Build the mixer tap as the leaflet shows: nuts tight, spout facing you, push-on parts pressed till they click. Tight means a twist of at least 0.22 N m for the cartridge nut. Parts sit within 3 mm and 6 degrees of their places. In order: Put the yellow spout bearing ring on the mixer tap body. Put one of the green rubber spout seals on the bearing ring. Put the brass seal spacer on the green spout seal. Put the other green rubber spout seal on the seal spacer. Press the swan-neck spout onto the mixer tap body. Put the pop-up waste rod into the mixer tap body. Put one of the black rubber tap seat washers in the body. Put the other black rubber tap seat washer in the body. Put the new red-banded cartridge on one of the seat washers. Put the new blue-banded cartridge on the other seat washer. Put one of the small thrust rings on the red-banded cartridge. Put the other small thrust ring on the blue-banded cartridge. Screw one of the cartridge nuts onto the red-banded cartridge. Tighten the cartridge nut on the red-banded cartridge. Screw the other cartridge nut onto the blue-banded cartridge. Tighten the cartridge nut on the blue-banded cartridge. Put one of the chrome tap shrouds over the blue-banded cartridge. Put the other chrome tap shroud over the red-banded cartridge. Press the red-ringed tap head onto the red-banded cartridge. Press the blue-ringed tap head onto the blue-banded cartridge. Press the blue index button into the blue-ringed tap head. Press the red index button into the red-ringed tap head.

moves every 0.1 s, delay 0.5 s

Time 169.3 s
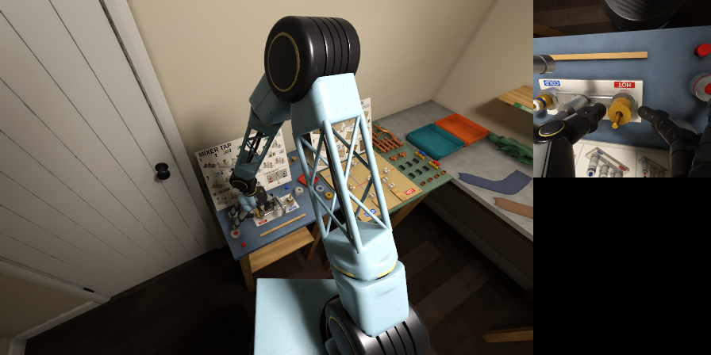C551 R491712371515598509418517445048t500463676i530624657m500535678r470625657e518537337

hold
Rt500508500m500492500
Rm500494501
Rm500493501
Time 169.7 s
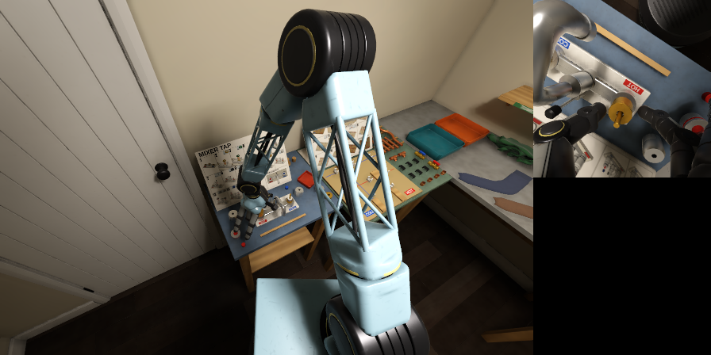C551 R491712371508599512446515417048t500463676i530624657m500535678r470625657e523536338

Rt500505500m500493500
Rt500506499m500492499
Rt500508499m500491499
Rt500509498m500491499
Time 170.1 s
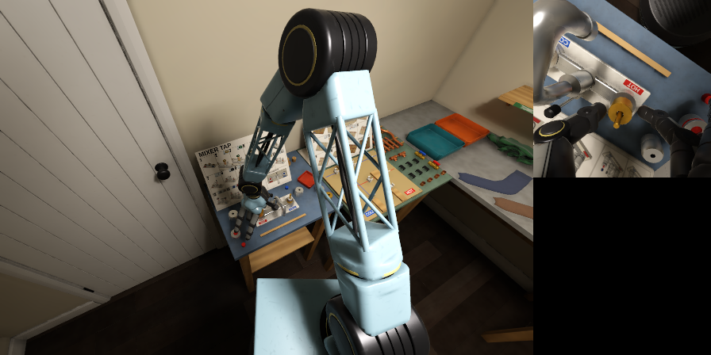C551 R491712371508599512446514417041t500467676i530624657m500531678r470625657e523536338

Rt500510498
Rt500511497
Rt500512496
Rt500512495
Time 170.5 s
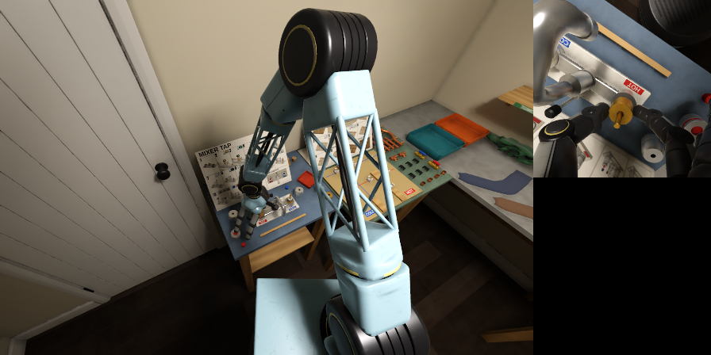C551 R491712371508599512446514417032t500470677i530624657m500525679r470625657e523536338

Rt500513495
R500500499500502499500
R500500499501513498500
R499500499502526498500
R499500499502539497500e483503497
R499500500502548498500
R499500500500553500500
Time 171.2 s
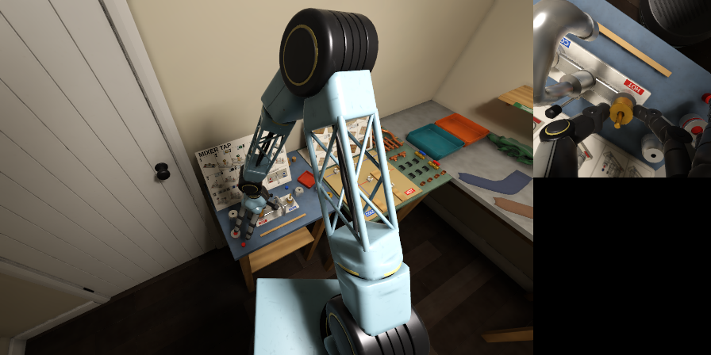C551 R491712371507599512446514417031t500471676i530624657m500526680r470625657e523536338

R499500501499554503500
R501500501500554506500
R501500500501554508500
R501500500503553509500
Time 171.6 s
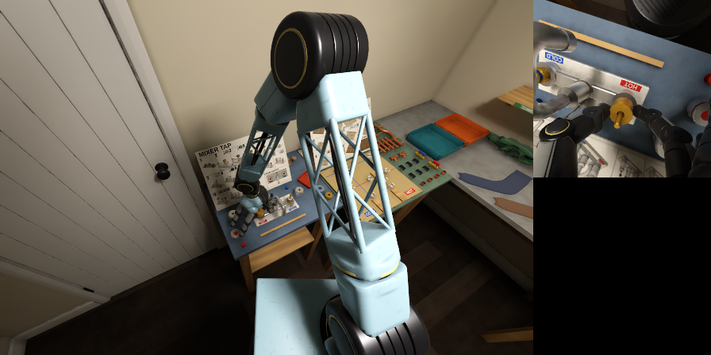C551 R491712372514599509417517447032t500471676i530624657m500526680r470625657e518537338

R501500500504553508500
R500500500504553505500
R500500501503553503500
R500500501502553501500
